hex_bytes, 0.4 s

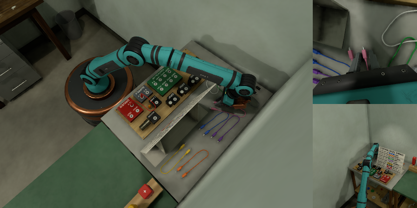R 276 1014 482, -38 92 6, 33 7 94, 24. Camera 1019, -6 90 43, 100 7 0

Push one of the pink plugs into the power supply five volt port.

8007FF800800800800FFF
